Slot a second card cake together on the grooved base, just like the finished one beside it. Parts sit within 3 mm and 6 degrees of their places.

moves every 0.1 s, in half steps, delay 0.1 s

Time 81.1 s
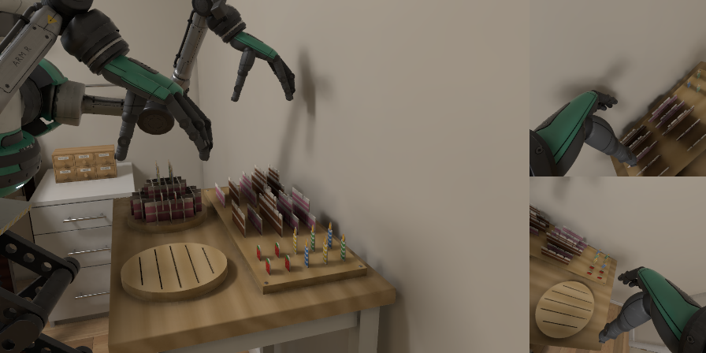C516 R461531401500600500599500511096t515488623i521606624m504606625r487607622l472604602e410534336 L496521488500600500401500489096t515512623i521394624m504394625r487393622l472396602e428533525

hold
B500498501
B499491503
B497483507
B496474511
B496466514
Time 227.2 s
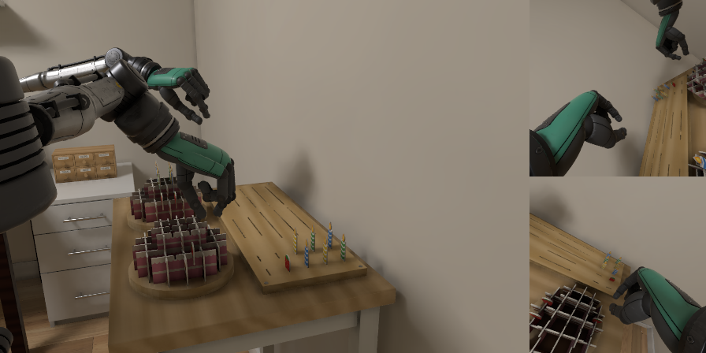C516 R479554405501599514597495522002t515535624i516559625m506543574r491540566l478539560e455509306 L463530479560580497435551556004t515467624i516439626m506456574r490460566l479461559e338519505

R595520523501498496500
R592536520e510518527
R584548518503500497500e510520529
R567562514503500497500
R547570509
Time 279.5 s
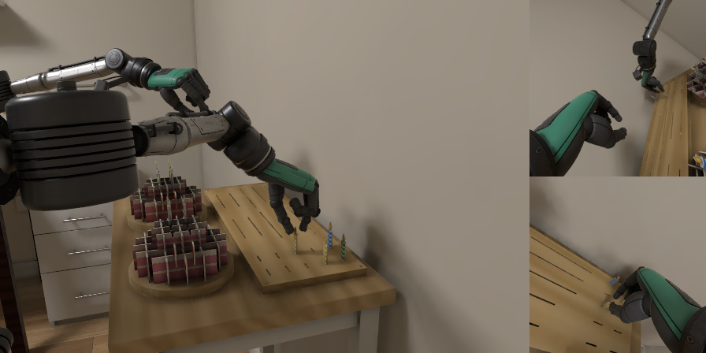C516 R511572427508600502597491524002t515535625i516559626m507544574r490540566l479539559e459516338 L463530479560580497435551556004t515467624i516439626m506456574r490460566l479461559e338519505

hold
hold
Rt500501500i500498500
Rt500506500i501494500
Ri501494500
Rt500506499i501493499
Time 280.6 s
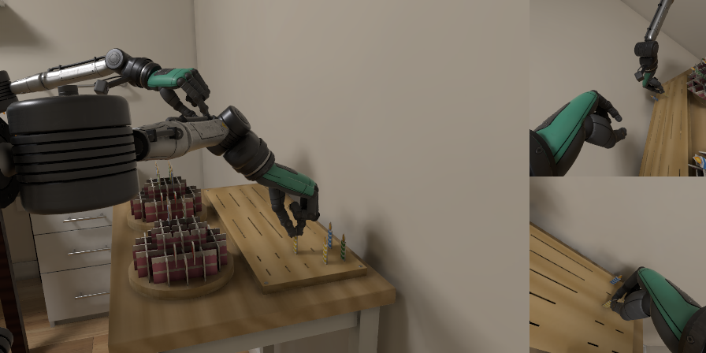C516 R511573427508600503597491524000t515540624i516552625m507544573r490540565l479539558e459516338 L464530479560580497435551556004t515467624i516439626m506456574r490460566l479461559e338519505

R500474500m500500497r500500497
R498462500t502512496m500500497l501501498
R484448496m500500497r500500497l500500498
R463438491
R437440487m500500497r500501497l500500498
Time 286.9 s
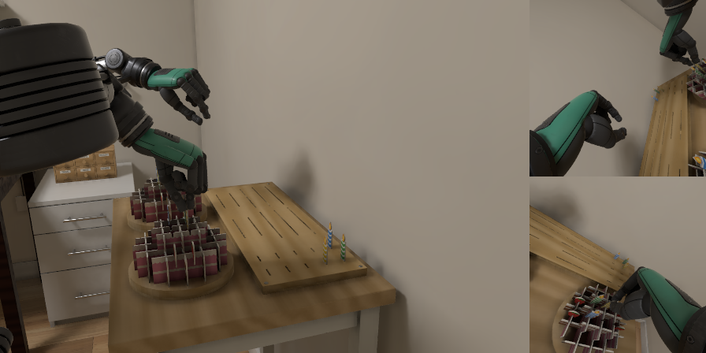C516 R466556417507600506598492516000t515538625i517551625m507544569r490541561l478540556e458504327 L463530479560580497435551556004t515467624i516439626m506456574r490460566l479461559e338519505

Rt501503499
Rt500501500i500501500
Rt500499500
Rt500499500i499503501
Rt500498499i499504501
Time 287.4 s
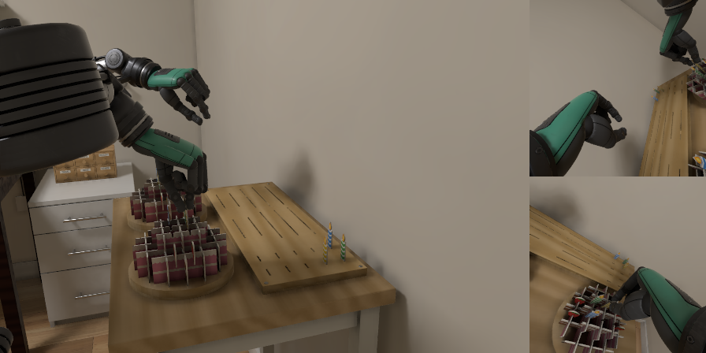C516 R466556417507600506598492516000t514536626i517550625m507544569r490541562l478540556e458504327 L463530479560580497435551556004t515467624i516439626m506456574r490460566l479461559e338519505

Rt500498499i499505501
Rt501494500i499511501m500500502r500500502l500500501
Rt501497500i499511501m500500503l500499502
Rt501500500i499510501m500500503r500499503l501499503
Rt500503499i499506500m500500503r500500502
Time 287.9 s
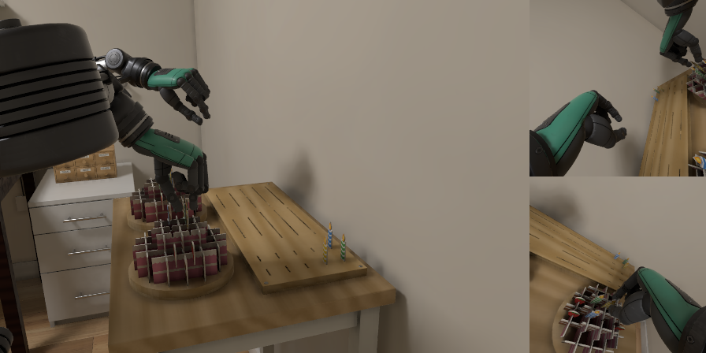C516 R466557417507600506598492516004t515531625i516557627m507543572r490541563l478539557e458504327 L463530479560580497435551556004t515467624i516439626m506456574r490460566l479461559e338519505

Ri499505500r500500502
Rt500502500i499505500l500500501
Ri499505500
Ri500505500
Ri500505500
Ri500505500
Ri499505500
Ri499505500
Ri499505500
Ri499504500
hold
Ri500505500
Ri500505500
Ri500505500
Ri499505500
Ri499505500
Ri499505500
Ri499505500
Ri500505500
Ri500504500
Ri500504500
Ri499504500
Ri499505500
Ri499505500
Ri499505500
Ri500505500
Ri500505500
Ri500505500
Ri499505500
Ri499505500
Ri499505500
Ri499505500
Ri499505500
Ri500505500
Ri500505500
Ri500505500
Ri499504500
Ri499504500
Ri499505500
Ri499505500
Ri500505500
Ri500505500
Ri500505500
Ri499505500
Ri499505500
Ri499505500
Ri499504500
hold
Ri500504500
Ri500505500
Ri500505500
Ri499505500
Ri499505500
Ri499505500
Ri499505500
Ri500505500
Ri500505500
Ri500505500
Ri499505500
Ri499505500
Ri499505500
Ri499505500
Ri499504500
Ri500504500
Ri500504500
Ri500505500
R498496500i499505500
R498492500i499505500
R500478500i499505500
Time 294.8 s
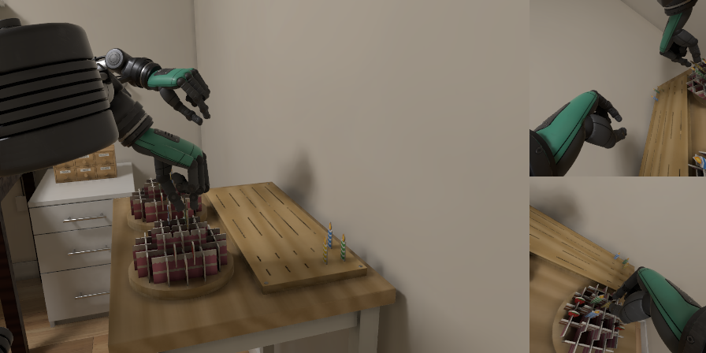C516 R465556417507600506598492516001t515535625i516558627m507543574r490541566l479539560e458504327 L464530479560580497435551556004t515467624i516439626m506456574r490460566l479461559e338519505

R500462500i499505500
R516448500i500505500e494474492
R541444499500498500500i500505500
R570462500498496500500i500505500
R593492499498496500500i499505500
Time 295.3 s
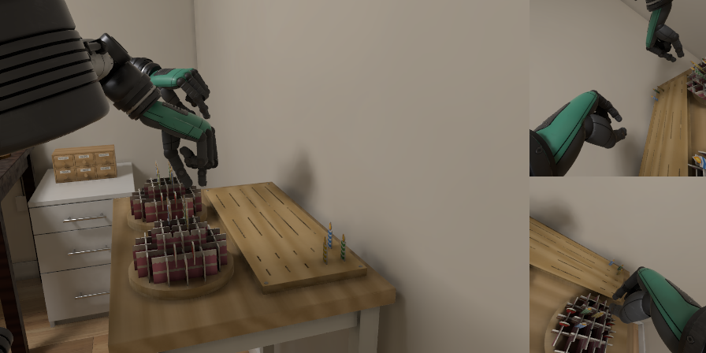C516 R471545418507600506598492517001t515535625i516558627m507543574r490541566l479539560e457500325 L463530479560580497435551556004t515467624i516439626m506456574r490460566l479461559e338519505

R607514499498496500500i499505500e504516493
R611524500499496498500i499505500e505520497
R611522502499496496500i499505500e505520505
R609524501497496497500i500505500e505522514
R609522501499496498500i500504500e505520522
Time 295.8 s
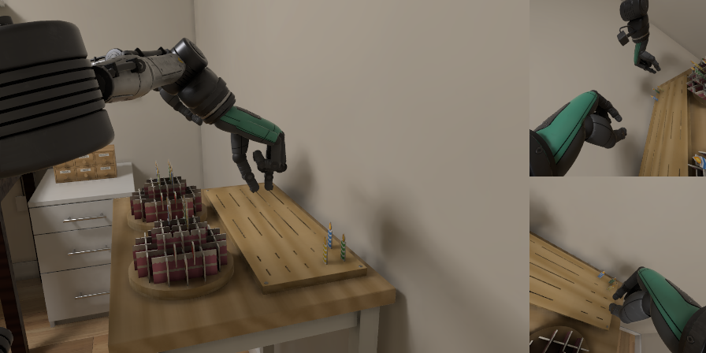C516 R499549418507600504597492521001t515535625i516558627m507543574r490541566l479539560e458504325 L463530479560580497435551556004t515467624i516439626m506456574r490460566l479461559e338519505

R607528501499494498500i500504500e506524528
R590542501i499504500e506530528
R566564501499498496500i499505500e505534524
R537576501i499505500e503536513
R513574499i499505500e502532500
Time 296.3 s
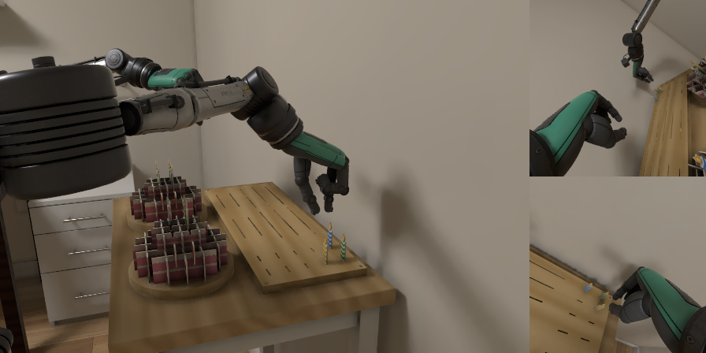C516 R522560418508600502597492524001t515535625i516557627m507543574r490541566l479539560e459511332 L464530479560580497435551556004t515467624i516439626m506456574r490460566l479461559e338519505

R500562498i500505500
R498546500i500505500
R500526500i500505500
Ri499505500
Ri499505500
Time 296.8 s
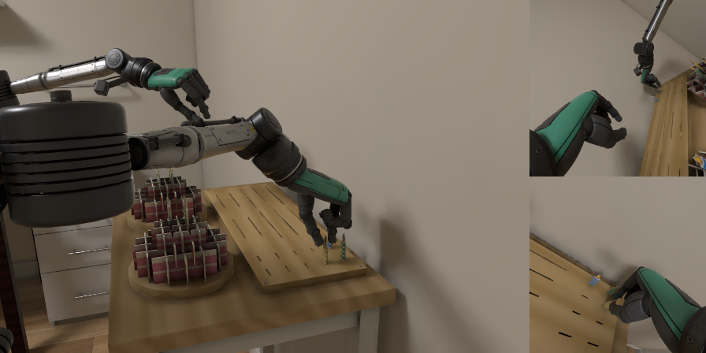C516 R523573418509600502597491524001t515535625i516558627m507543574r490541566l479539560e459517333 L464530479560580497435551556004t515467624i516439626m506456574r490460566l479461559e338519505

Ri499505500
Ri499505500
Ri499505500
Ri500505500
Ri500504500
Ri500504500
Ri499505500
Ri499505500
Ri499505500
Ri499505500
Ri500505500
Ri500505500
Ri500505500
Ri499505500
Ri499505500
Ri499504500
Ri499504500
Rt500502500i500501500
Rt500506500i501493499
hold
R500496500t500506500
R502494500t500503499i501496499
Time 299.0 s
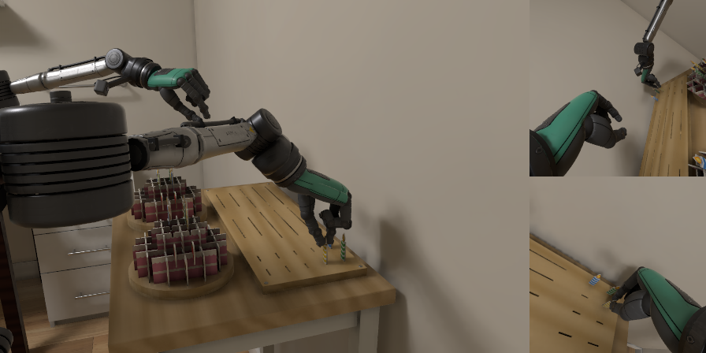C516 R523573418509600502597491524000t515538625i516553626m507543574r490541566l479539560e459517332 L463530479560580497435551556004t515467624i516439626m506456574r490460566l479461559e338519505

R502488500t501507497i502491497m500500498r500500499l500500499
R500484500t501511495i502485494m500500497r500500497l501500497
R500472500t501512495m500500497
R498460500t501513495i502488495m500500497r500500497l501500497
R484446500m500500497r500500497l500500497
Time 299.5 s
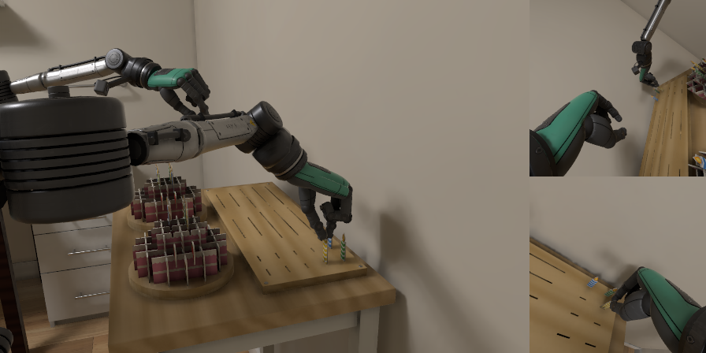C516 R523569418509600502597491524000t515539624i517551625m507544571r490541563l479539557e459516332 L464530479560580497435551556004t515467624i516439626m506456574r490460566l479461559e338519505

R461434501i502488496m500500497e496462483
R436434499t502512496m500500497r500500497l500500498
R414442498m500500497l500501498
R404452498500502502500m500500497r500501497l500501498
R402454497e493470478
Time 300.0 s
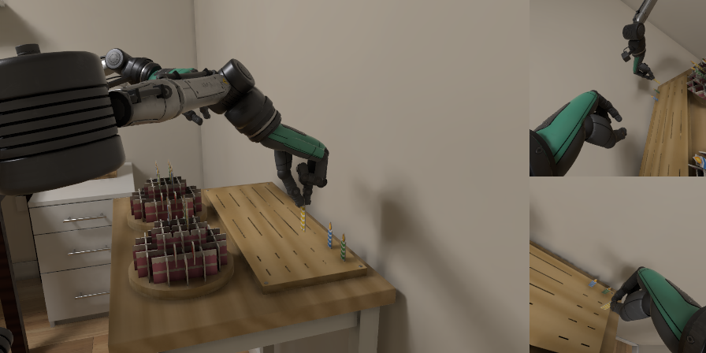C516 R511554418509600503597490524000t515539624i517551625m507544567r491540559l479539554e459508327 L463530479561580497435551556004t515467624i516439626m506456574r490460566l479461559e338519505

R400454497500502500500m500501498l500501499e492466484
R400452497500502500500m500501498r499501499l500501499e490462489
R400452497
R400454497500502502500
R400454499r500501499l500501499
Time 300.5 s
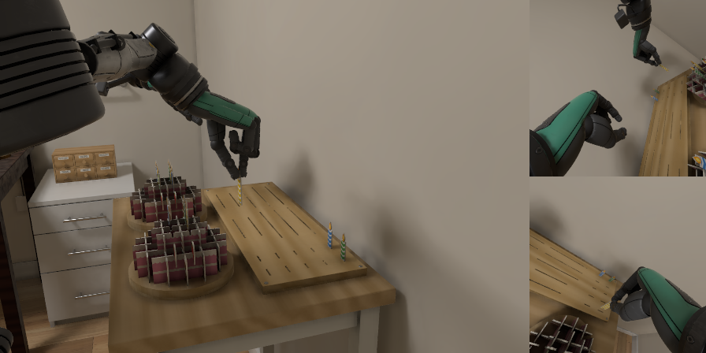C516 R485541417510599503597490522000t515539624i517550625m507545563r490542557l478541552e456499323 L463530479560580497435551556004t515467624i516439626m506456574r490460566l479461559e338519505

R398458498498502501500
R408482497498502501500e492476515
R424516498e497488514
R451548499e503506513
R480564499
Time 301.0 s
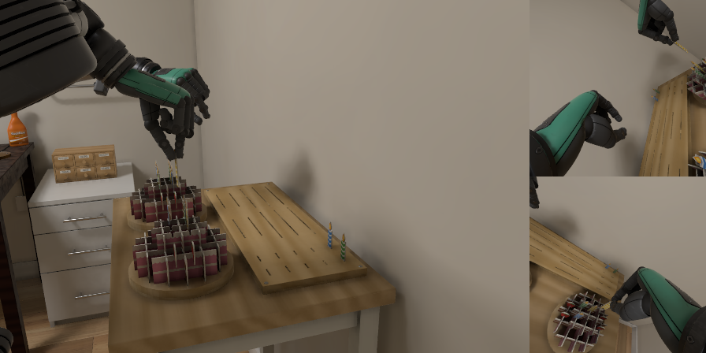C516 R461535416510599503597489521000t515539624i517550625m507545563r490543556l478542551e455493326 L463530479561580497435551556004t515467624i516439626m506456574r490460566l479461559e338519505

R496562501
R500550500
R500530500
hold
hold
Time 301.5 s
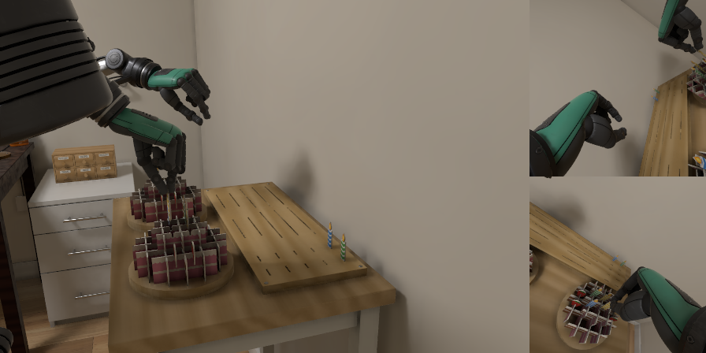C516 R459549416509600503597490521000t515539624i517550625m507545563r490543556l478542551e456499328 L464530479560580497435551556004t515467624i516439626m506456574r490460566l479461559e338519505

Rt503513496i502489496
hold
hold
R500504500502504500500t503512496i502491497
R500510500502506500500t503510497i501493498
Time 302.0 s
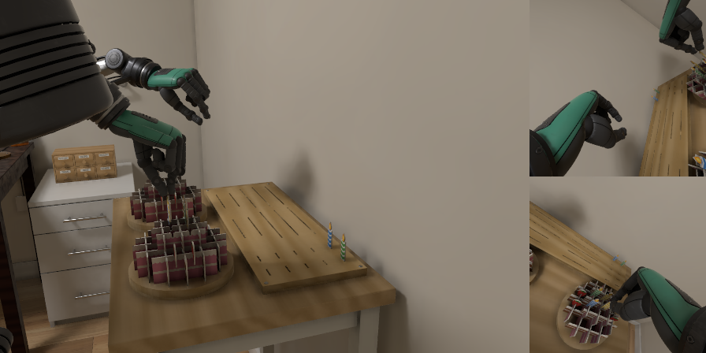C516 R459549416509600503597490521000t515539625i517550625m507545563r490543556l478542551e456499328 L463530479560580497435551556004t515467624i516439626m506456574r490460566l479461559e338519505

R500514500502504500500t502508497i500495498
R500514500t502507498m500500501r500500501l501499501
R500514498t502506498i500496499m500500502r500499502l501499502
R500514498i500498499m500500503r500499503l501499503
R500518498t501508498i500498499m500499503
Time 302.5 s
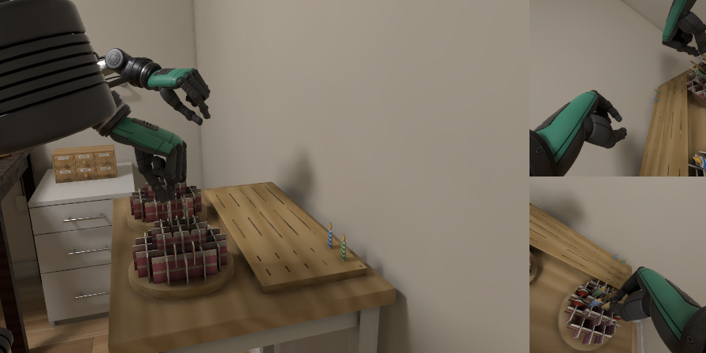C516 R459552416509599504598490518000t516538625i517549625m507545564r490542557l478541552e457500328 L463530479560580497435551556004t515467624i516439626m506456574r490460566l479461559e338519505

R500516500t500507499m500499503r500500502l500499502
R500512500r500500502
R500508500m500500502l500499501e497494503
Rt500508498r500499501l500500501e498492501
Rr500499501
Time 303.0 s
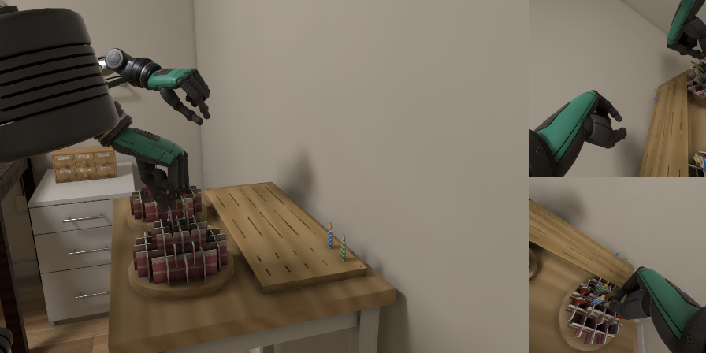C516 R459556416509600504598490518000t515537626i517549625m507544568r490542560l479540555e457502329 L464530479560580497435551556004t515467624i516439626m506456574r490460566l479461559e338519505

R500502500m500500501
Rr500500501
Rl501500501
hold
hold
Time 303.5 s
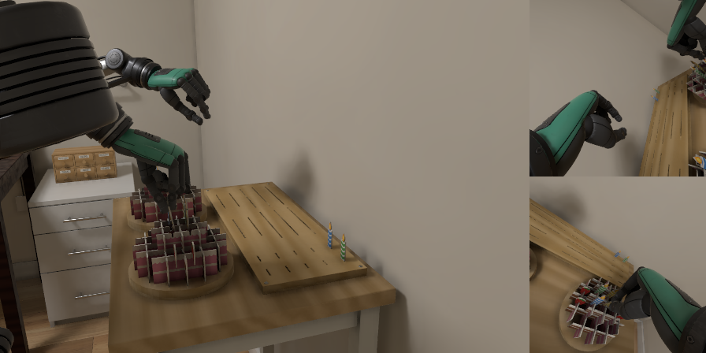C516 R459556416509600504598490518000t515537626i517549625m507544569r490541562l479540556e457501329 L464530479560580497435551556004t515467624i516439626m506456574r490460566l479461559e338519505

R498500500
hold
hold
hold
R500490500t502511497i501496499r500500499l500500499
R500480500t502512496i501495499m500500498r500501498l500500498
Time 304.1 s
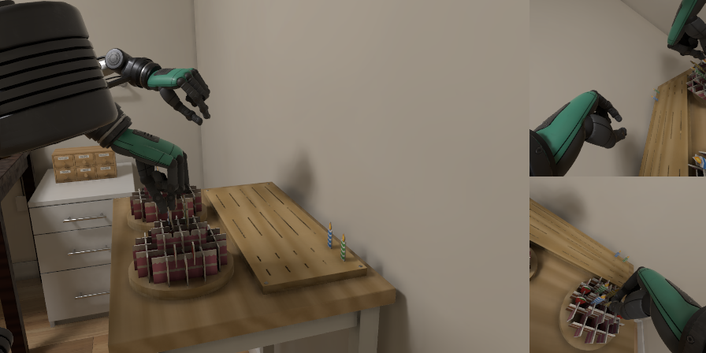C516 R459556416509600504598490518000t515537626i517549625m507544570r490541562l479540556e457501329 L463530479560580497435551556004t515467624i516439626m506456574r490460566l479461559e338519505

R500476498t502513496m500500497r500500497
R499480498i501493497m500500497r500500497l500501498
R500486500i501491497m500500497r500501498l500501498
hold
hold
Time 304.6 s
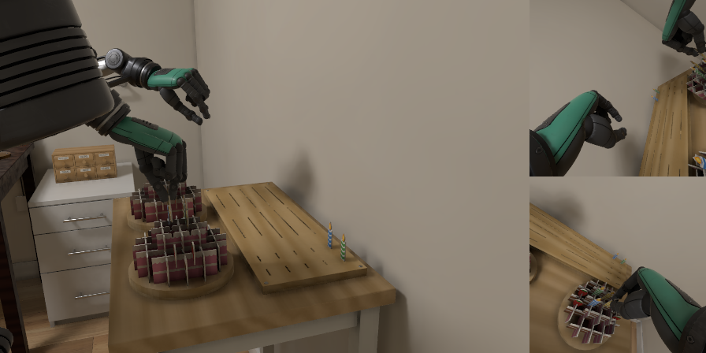C516 R459551416509599504598490518000t515540625i517552626m507544565r490542558l479541553e457499328 L463530479560580497435551556004t515467624i516439626m506456574r490460566l479461559e338519505

hold
hold
R500500498501506504500
R500502498502512509500
R502504499502514509500
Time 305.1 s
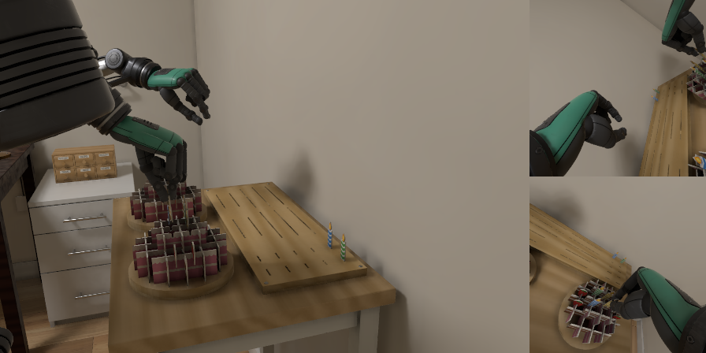C516 R459552416507600504599492515000t515539625i517551626m507544565r490542558l479541553e457500328 L463530479560580497435551556004t515467624i516439626m506456574r490460566l479461559e338519505

R502506499501510506500
R500504500499506504500
R500500500500502502500
hold
hold
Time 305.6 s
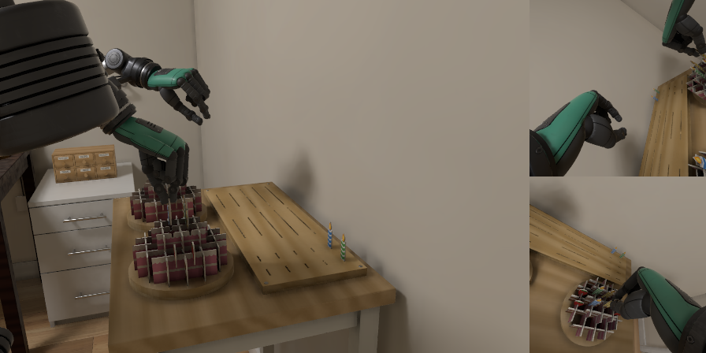C516 R459553416503600504600496509000t515539625i517551626m507544565r490542558l479541553e457501330 L463530479560580497435551556004t515467624i516439626m506456574r490460566l479461559e338519505

R500502498504500501500
R501504496505500503500t502508497i501493498m500501500
R500508498i501494498m500501501
R500512500502500500500t502507498m500500502r499499501l500500501
R498514500i501495498l500499502
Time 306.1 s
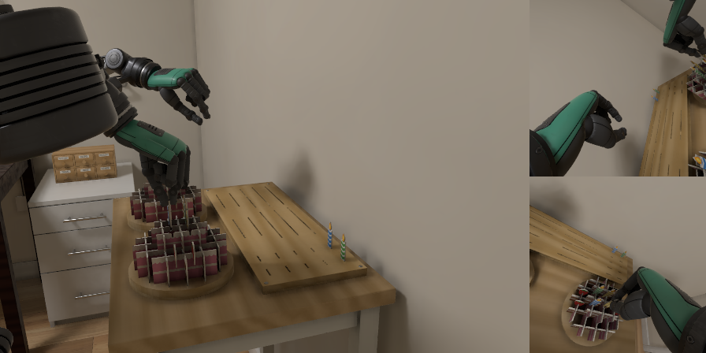C516 R459554415502600507600498509000t515538625i517551625m507545565r490542558l479541553e457502328 L464530479560580497435551556004t515467624i516439626m506456574r490460566l479461559e338519505

R499514498t502507498i501496499m500499502r500499502
R500514498m500500502
R500512500r500500502l501500501
R500510500t501507498m500500502
R500508500
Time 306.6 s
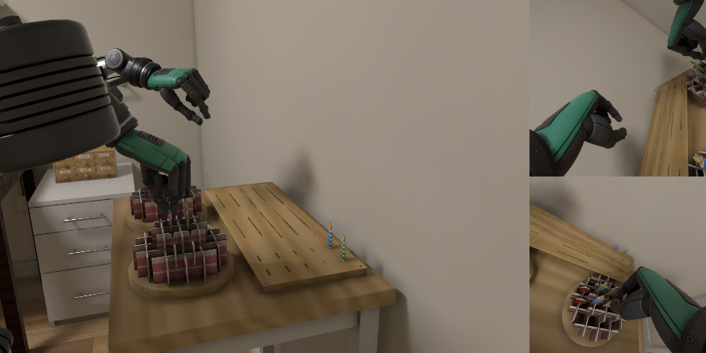C516 R459557415502600507600498509000t515538625i517551626m507544568r490541561l479540555e458504328 L464530479560580497435551556004t515467624i516439626m506456574r490460566l479461559e338519505

R500506500l500500501
hold
hold
Rt501505499i500497499
Rt500502500i500499500
Rt500499500i500501500
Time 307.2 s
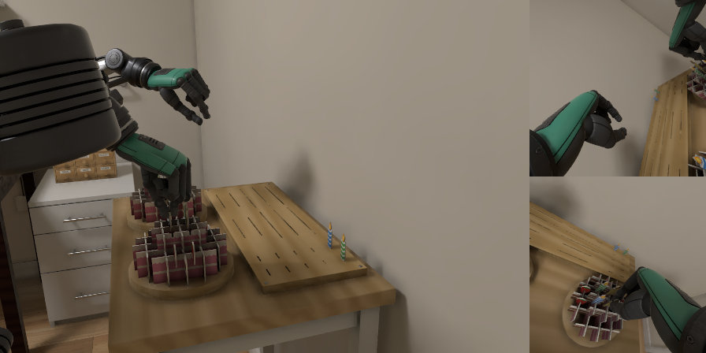C516 R459559415502600507600498509000t515538625i517551625m507544570r490541562l478540556e458504328 L463530479560580497435551556004t515467624i516439626m506456574r490460566l479461559e338519505

hold
Rt500498499i500502500
Rt500498499i500502500
Rt500495500i499507500m500500501r500500501
Rt500497500m500500503r500500502l500500502
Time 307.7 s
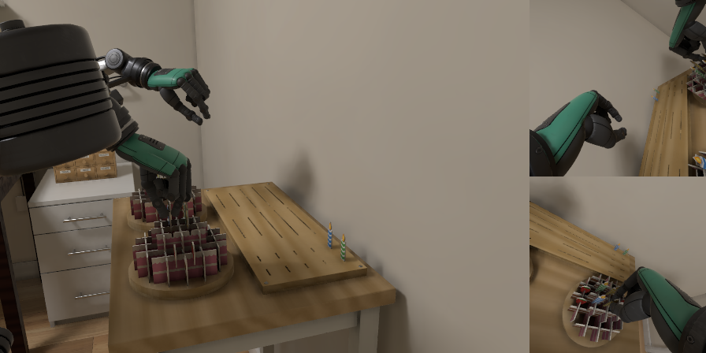C516 R459559415502600507600498509000t515535624i517554626m507544570r490541562l478540556e458504328 L463530479560580497435551556004t515467624i516439626m506456574r490460566l479461559e338519505

Rt501499500m500500503l500499502
Rt500501500r500500502l501499502
Rt500501500m500500502r500500502
Rt500501500l500500501
Rr500499501l500500501
Rr500499501
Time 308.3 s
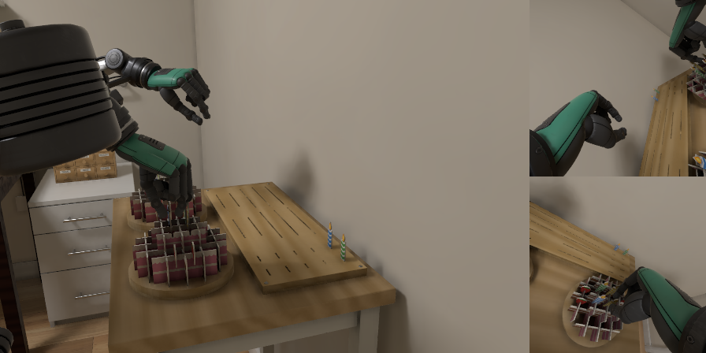C516 R459559415502600507600498509002t515534625i516559626m507544574r490541565l478539559e458504328 L463530479560580497435551556004t515467624i516439626m506456574r490460566l479461559e338519505

hold
R500498500
R500494500
R498488500
R498472500
R500456500e495478497
R504434499e491468496
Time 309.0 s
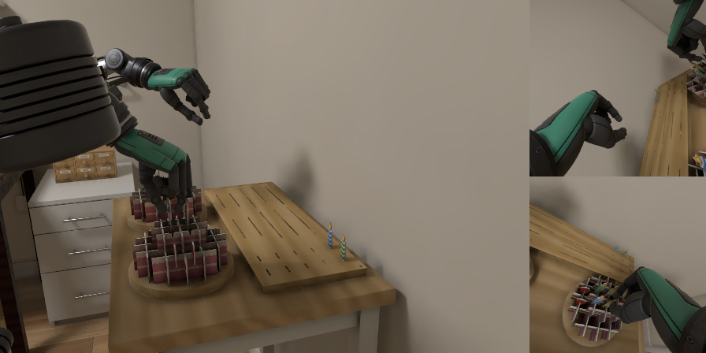C516 R459556415502600507600497509002t515534625i516559626m507544574r490540566l479539559e458503328 L464530479560580497435551556004t515467624i516439626m506456574r490460566l479461559e338519505

R514424503e491466496
R545444511498496500500
R578480518497494497500
R599502525499494498500
R603516526499494496500e505518512
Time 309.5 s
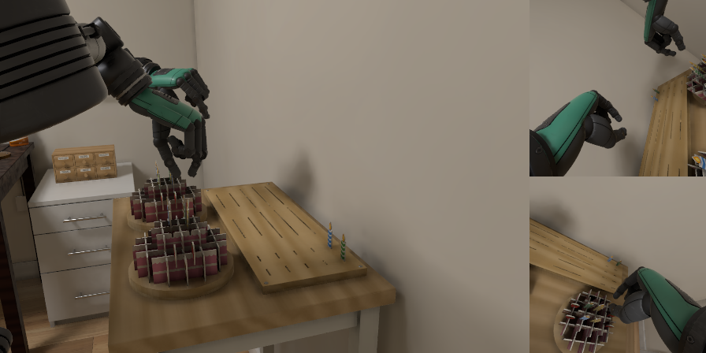C516 R468542418503600506599497511002t515534625i516559626m507544574r490540566l479539559e456498327 L463530479561580497435551556004t515467624i516439626m506456574r490460566l479461559e338519505

R601520526499492496500e504514517
R599520525499492496500e504516519
R601522524499494496500e504520528
R601522526499494494500e502520533
R601526526499492494500e501522537
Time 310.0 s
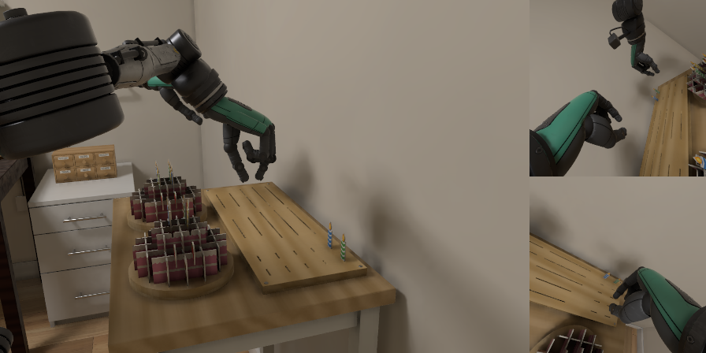C516 R495546424504600504598495517002t515534625i516559626m507544574r490540566l479539559e457503333 L463530479561580498435551556004t515467624i516439626m506456574r490460566l479461559e338519505

R601526526499492496500
R601528526499494496500
R593534524499494494500
R568554518
R542572512501498496500
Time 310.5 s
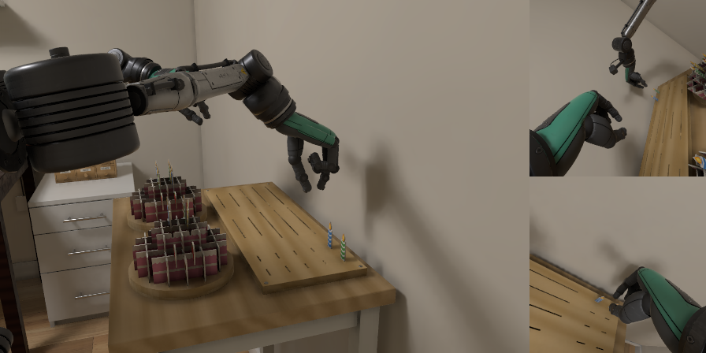C516 R521554431507600502597493523002t515534625i516559626m507544574r490540566l479539559e457510346 L464530479560580498435551556004t515467624i516439626m506456574r490460566l479461559e338519505

R519574507
R505566503e499526504
R500550500
R498534501
R498518501
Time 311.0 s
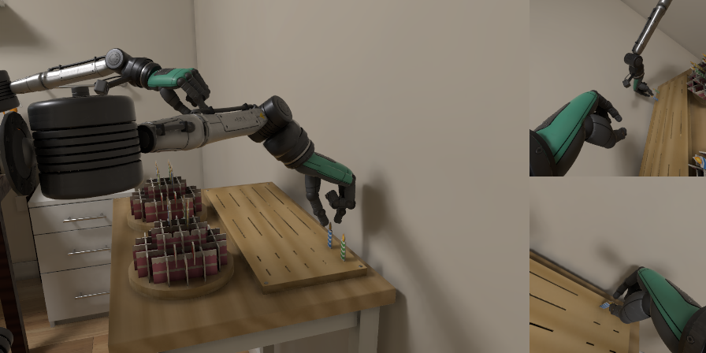C516 R527571432508600502597492524002t515534625i516559626m507544574r490540566l479539559e456518351 L464530479560580497435551556004t515467624i516439626m506456574r490460566l479461559e338519505

R500506500
hold
hold
Rt500504500i500497500
Rt500506500i500495500
Rt500506500i500494500
